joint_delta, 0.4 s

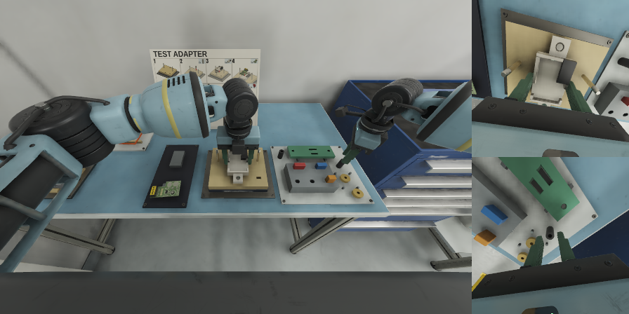R joints 121 59 -99 95 -88 85 -25, 526 -366 912, 0 0 -100, 87 -49 0, 29. L joints 114 10 -89 86 88 -90 -105, 505 -7 918, 0 0 -100, 0 -100 0, 64. Torso joints 407. Base. Head 0 50. Camera 190 0 1308, 64 0 -77, 0 -100 0

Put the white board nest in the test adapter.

L489498494498490508505490 B500500500 E500499
